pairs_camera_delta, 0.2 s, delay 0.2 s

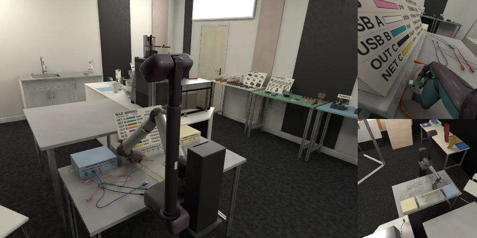R -321 305 1641, -23 69 68, 82 -23 52, 4, tips 17 32 107, 18 58 111, 6 45 63, -10 43 56, -22 42 51. Base. Camera 901, 4 -94 -34

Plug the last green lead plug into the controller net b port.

position x=+9 y=+3 z=-9 grip=-4 thumb thumb_x=+2 thumb_y=+11 thumb_z=-7 index index_x=+3 index_y=-17 index_z=-11 middle middle_x=+0 middle_y=+0 middle_z=-1 ring ring_x=+0 ring_y=+0 ring_z=-1 little little_x=+0 little_y=+0 little_z=-1 | base forward=+0 left=+0 turn_left=+0.0
